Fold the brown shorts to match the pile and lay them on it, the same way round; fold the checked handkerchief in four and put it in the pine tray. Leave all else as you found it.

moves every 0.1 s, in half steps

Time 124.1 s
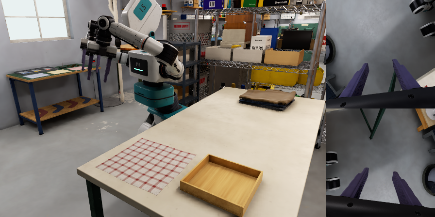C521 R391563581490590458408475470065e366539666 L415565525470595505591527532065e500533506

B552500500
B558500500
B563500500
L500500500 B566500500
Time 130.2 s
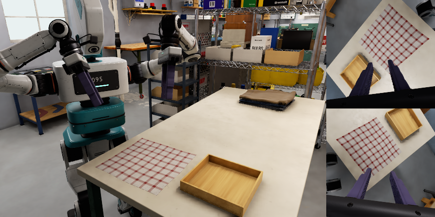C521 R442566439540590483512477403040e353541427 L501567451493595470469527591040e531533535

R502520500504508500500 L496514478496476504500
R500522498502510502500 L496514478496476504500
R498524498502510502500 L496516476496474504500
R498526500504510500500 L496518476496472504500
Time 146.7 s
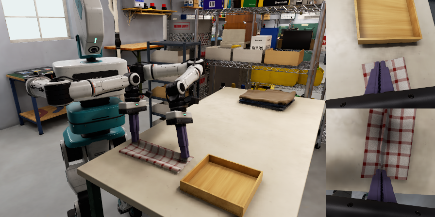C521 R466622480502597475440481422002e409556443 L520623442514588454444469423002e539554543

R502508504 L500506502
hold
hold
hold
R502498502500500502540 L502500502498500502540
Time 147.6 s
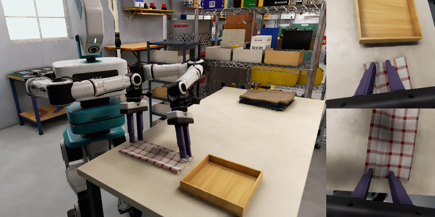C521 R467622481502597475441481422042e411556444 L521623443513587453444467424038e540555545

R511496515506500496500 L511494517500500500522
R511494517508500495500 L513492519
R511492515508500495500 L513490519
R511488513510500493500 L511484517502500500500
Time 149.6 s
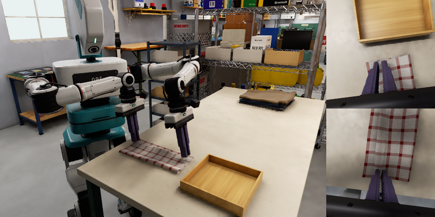C521 R466621479509599491439499421006e401560436 L521622443518597486441499419009e532548526

R498512496 L496512496508500497500
L498506498506500500500
R500502498 L500502500
R500500500
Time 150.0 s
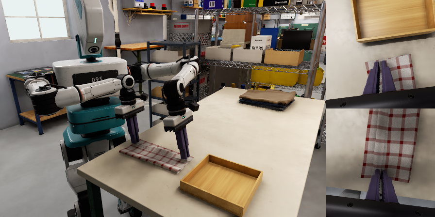C521 R466622478509599492439499421006e400561436 L520623443519598490441503419007e531548522

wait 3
L500502500
R500504502 L502506498
R500508502 L502510500
R500510500 L500512500
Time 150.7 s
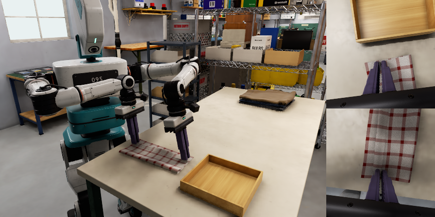C521 R466623479509599492439499421006e401561436 L521624443519598490441503419007e531549522

R500510500498500500500 L500512500
R500508500 L500512500
R500506500 L500508500498500500500
L498504500
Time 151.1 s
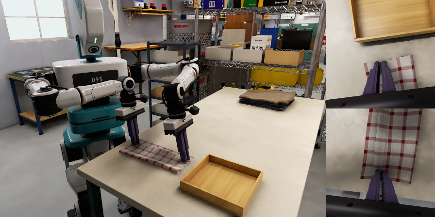C521 R466624479509599491439498421006e401562436 L520626443519598489441502419007e531550522

R498502500
hold
hold
hold
L500502500
R500502500
hold
L500504500
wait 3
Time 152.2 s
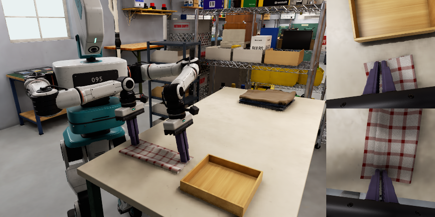C521 R466625479509599491439498421006e401562436 L520626443519598489441502419007e531550522

R502502502500500500522 L502502502500502500521
R504502506 L504502506
R507502508 L507504510500500500500
R507502510 L507502510
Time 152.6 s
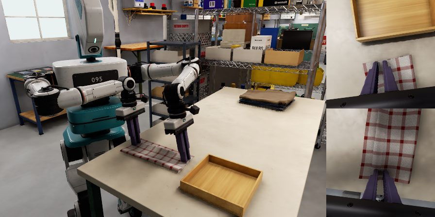C521 R467625480509599491439498421014e402562437 L521626444519598488440502420012e532550523

R507502508 L507502510
R504502506
hold
hold
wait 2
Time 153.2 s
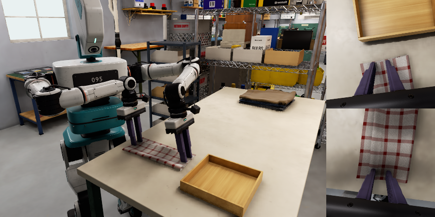C521 R467625481509599491439498421028e403562438 L522626445519598488440502420028e532550525

L502504500502500500500
R502504500502500498500 L502504500504498498500
R502504500504500498500 L502504500504498498500
R500504500504500498500 L500506500502500498500
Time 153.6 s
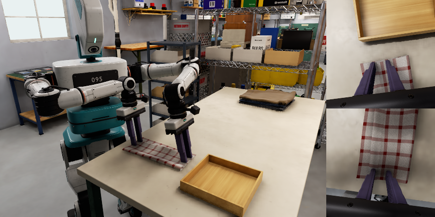C521 R467625481510599493439500421028e402563437 L522626445520598491441504419028e531550523

hold
hold
R500506500
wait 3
R502506500500500500522 L502506502502500500522
R504506504 L504508506500500500500
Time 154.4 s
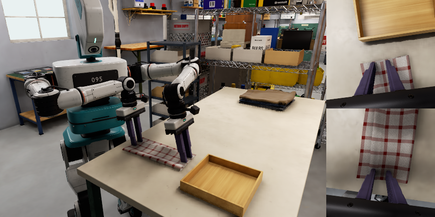C521 R468625481511599493439501421028e402563437 L522626445520597491441504419028e531550523

R507504508500500502500 L507508510
R509504511 L509508511500500502500
R509506509 L509508509
R504504506500500500500 L504508506
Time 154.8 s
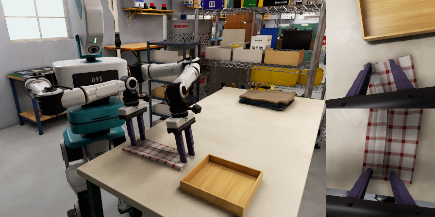C521 R469625483509599492439500421050e404563438 L523626447519598490441503419049e533550526

R502504502
R502506502 L502510502
hold
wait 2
R500496498
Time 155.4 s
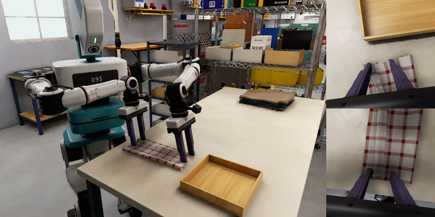C521 R469625483509599492439499421050e404562439 L523626447519598490441503419049e533550526

R500494496
hold
R502498500
hold
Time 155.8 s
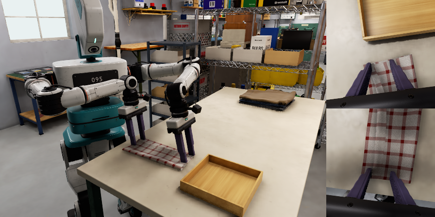C521 R469624483509599493439500421050e404562438 L523626447519598490441503419049e533550526

hold
R498496494500502500472
R493492490
R493494488
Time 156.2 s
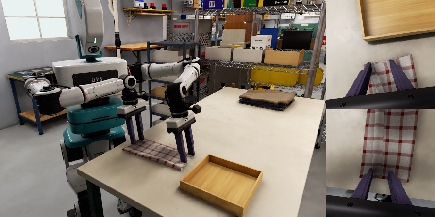C521 R468623481510599492439500421029e403562438 L523626447519598490441503419049e533550526

R495500490
R498504496
R500506500
R502508500
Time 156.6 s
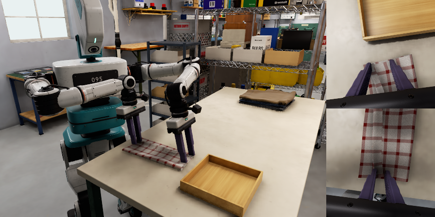C521 R467623481510599492439500421022e402562437 L523626447519598490441503419049e533550526

R502510498
R500508498
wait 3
R502502500
R502506500
R500508500
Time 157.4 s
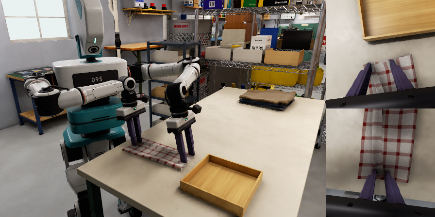C521 R467625480510599492439500421022e402563437 L523626447519598490441503419049e533550526

R500510500
hold
R500510500500500500500
hold
hold
R500508500
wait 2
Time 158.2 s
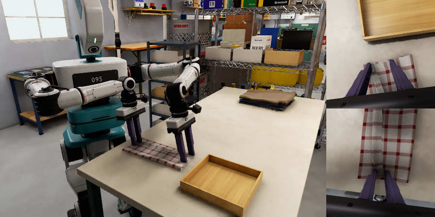C521 R467625480510599492439500421022e402563437 L523626447519598490441503419049e533550526

R502496500
R502490500500498502500
R502488496
R501488492
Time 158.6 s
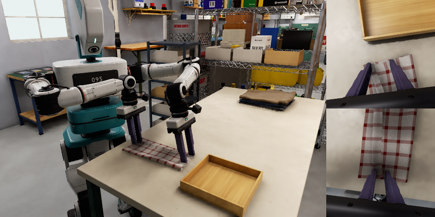C521 R468623480509599492439499421022e402562437 L523626447519598490441503419049e533550526

R503490486
R503496482
R500502480
R499506482498500500500
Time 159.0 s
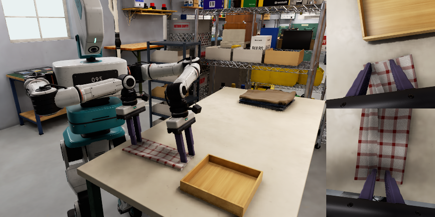C521 R468622476509599492439499421022e400561436 L523626447519598490441503419049e533550526

hold
R500502498500500500500
hold
hold
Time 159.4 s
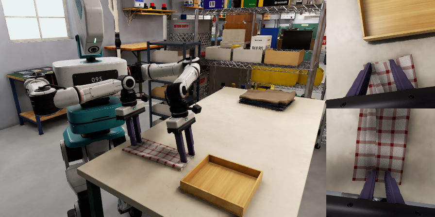C521 R468622476509599492439499421022e400561436 L523626447519598490441503419049e533550526

R502506500
R502510500
R502512500
R502512500
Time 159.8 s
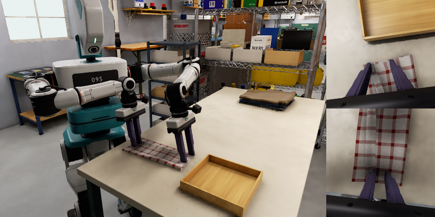C521 R468624476509599492439499421022e400562436 L523626447519598490441503419049e533550526

hold
hold
R500502500
hold
hold
hold
R500504500
R500506500
R500508500
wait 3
R500510500
hold
R500508500
hold
hold
R502510502500500500524
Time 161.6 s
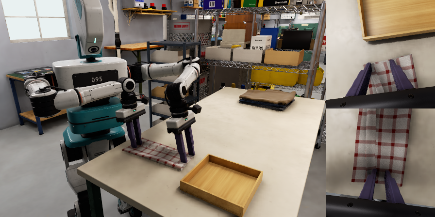C521 R468625476510599492439499421022e400563436 L523626447519598490441503419049e533550526

R507510508
R509508511
R509510511
R507510510
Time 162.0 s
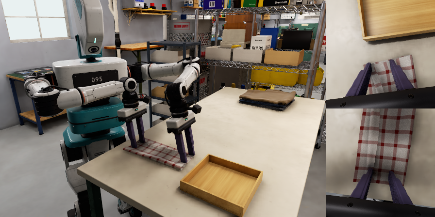C521 R470625478510599492439500421045e402563437 L523626447519598490441503419049e533550526

hold
hold
R500508500
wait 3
R502508504500500502528 L502510504500500500517
R507510508 L504510506
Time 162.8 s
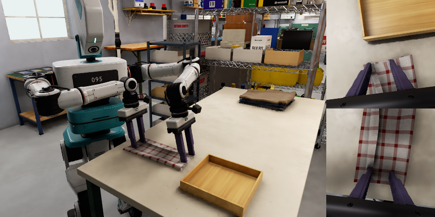C521 R470625478510599492439499421045e403563437 L523626447519598489441503419049e533550526

R509510513 L509510507
R509510513500500500500 L509512509
R507510510 L507512510
hold
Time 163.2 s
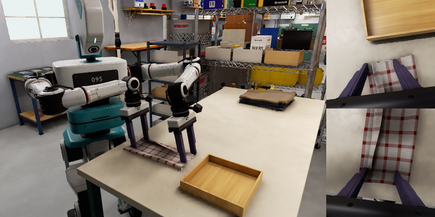C521 R471625481509599492439499421073e405562439 L524627449519598489441502419066e534550528

hold
R502508500
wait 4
R502496500502500498500
R504490502503500492500
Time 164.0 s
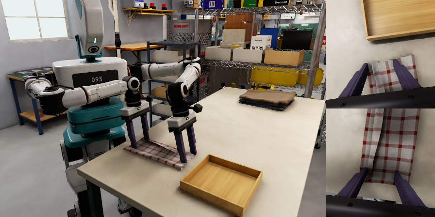C521 R471624481510599492439500421073e405562439 L524627449519598489441502419066e534550528

R512488501505502482500
R520488500506502471500
R530486498505502465500
R534488495503504466500
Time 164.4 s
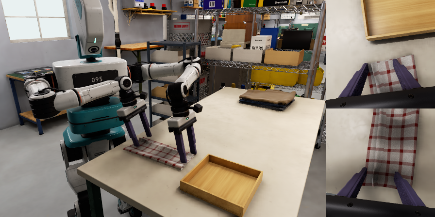C521 R475622481529596496439514422073e398564435 L524627449519598489441502419066e534550528

R536492497502504472500
R534494497500504478500
R526498498499504486500
R514502501499502492500
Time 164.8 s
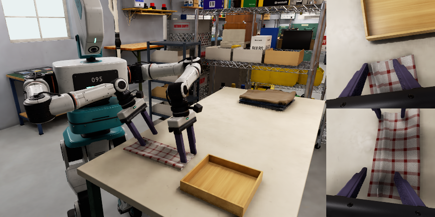C521 R482620480544589495440525424073e395567433 L524627449519598489441502419066e534550528

R506502502
hold
hold
R498494496 L502500504
R494486494498500502500 L502488504504502500500
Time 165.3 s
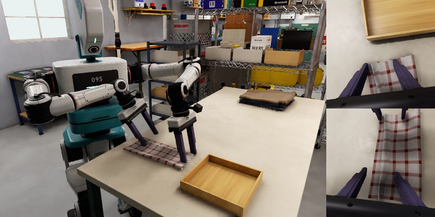C521 R483620481546589495441526424073e395567433 L524626449519598489441503419066e534550528

R485484491498500506500 L498478496
R481486489499500510500 L493472490
R487494491 L495482492
hold
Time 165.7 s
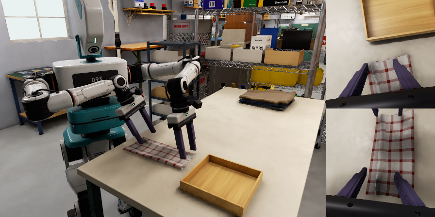C521 R480617479541591494439522424073e395564433 L524622448519598490440503420066e533548527

R498502500 L500500500
hold
R496500498500498502461 L496500496500500500468
R477498486501498510500 L477496482
R454496471500498520500 L457490467500500498500
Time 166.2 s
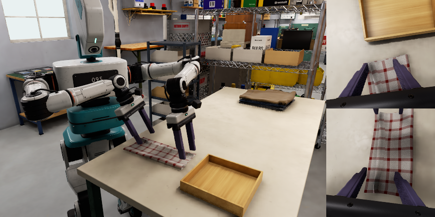C521 R477617477538592494439520423073e393564432 L522622446519598490440503420066e532548525

R441496464498496528500 L449488456502500498500
R441500464498496530500 L452492453
R447508468498496526500 L461502459
R458516473498498520500 L473508466
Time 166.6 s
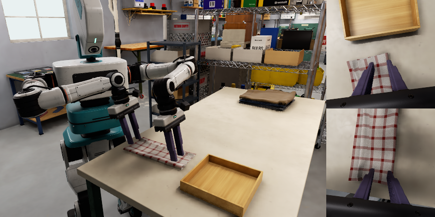C521 R465617470520598494439507421034e390561430 L512620437520598491440505420034e525547514

R471520482497498514500 L484512477
R483520489499500510500 L491516487
R492512495500500506500
hold
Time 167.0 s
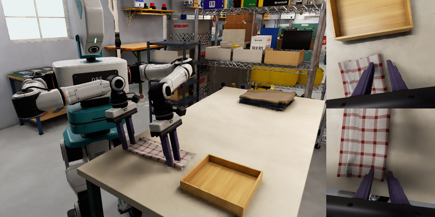C521 R461620467512599493439502421034e389561430 L509623434520598491440505420034e523549510

R500502500 L500500500
L500500500500500498500
hold
L500500500500500500500
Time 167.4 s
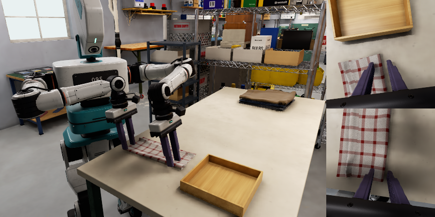C521 R461621467512599493439502421034e389561430 L509623434521597491440505420034e522549510

R500508500498500500500 L502506502
R502516500 L504514506
R502518500 L508518505
R500516500 L508516505
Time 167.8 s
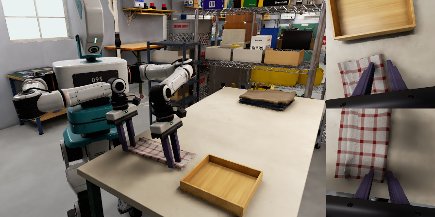C521 R461623467512599492439501421034e389563430 L510625434520598491440505420034e523550511

L504510504
hold
R500500500
hold
R500502500
R500504500 L500504500
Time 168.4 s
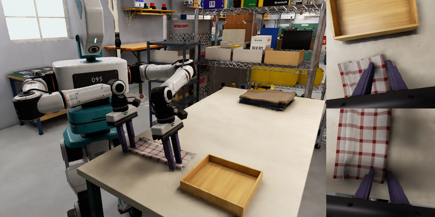C521 R461625467512599492439501421034e389563430 L511626435520598491440505420034e524550511

R500506500 L500506500
R500508500 L500508500
L500510500
hold
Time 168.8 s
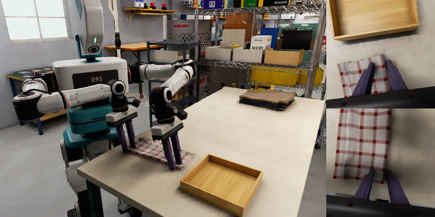C521 R461625467512599493439501421034e389564430 L511627435520597491440505420034e524551511

hold
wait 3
R500508500500502502466 L500510500500500500466
R500508500500502500500 L500510500502500500500
R500508500500500500500
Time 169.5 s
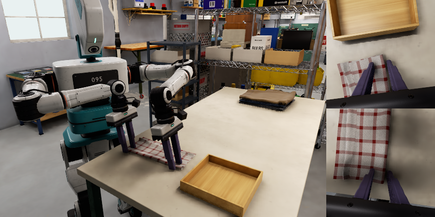C521 R461625467512599493439502421034e389564430 L511627435521597491440505420034e524551511

R500508500502498500500 L500510500502498500500
hold
L502510500502500500500
hold
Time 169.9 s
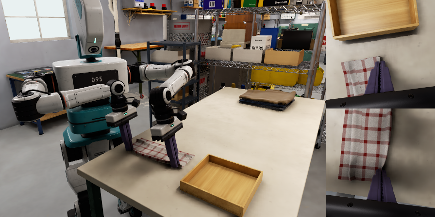C521 R461625467513599494439503421002e388564430 L511627435521597492441506420002e523551510

R498508498 L502508500
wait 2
R500496498 L504496502
R500482500498502502500 L504482504
R504466506 L506466506498500500500
